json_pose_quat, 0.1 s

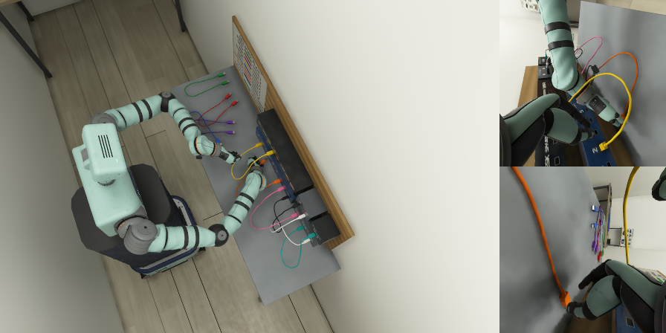R 634 -50 886, 65 17 -74, -26 97 0, 16, tips 13 19 105, 13 59 105, 5 37 62. L 529 -21 1027, 66 26 -71, -36 93 0, 0, tips 13 -32 105, 14 -47 106, 5 -37 62. Base. Camera 287 -608 2576, 16 31 -94, 91 -42 2
{"right": {"position": [0.634, -0.050, 0.886], "rotation": [0.359, -0.121, 0.924, 0.045], "gripper": 0.016, "thumb": [0.013, 0.019, 0.105], "index": [0.013, 0.059, 0.105], "middle": [0.005, 0.037, 0.062]}, "left": {"position": [0.529, -0.021, 1.027], "rotation": [0.377, -0.167, 0.908, 0.071], "gripper": 0.000, "thumb": [0.013, -0.032, 0.105], "index": [0.014, -0.047, 0.106], "middle": [0.005, -0.037, 0.062]}, "base": [0.000, 0.000, 0.000]}

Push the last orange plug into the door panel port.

{"right": {"position": [0.640, -0.052, 0.880], "rotation": [0.354, -0.147, 0.922, 0.052], "gripper": 0.017, "thumb": [0.012, 0.019, 0.105], "index": [0.012, 0.059, 0.106]}, "left": {"middle": [0.005, -0.037, 0.063]}}
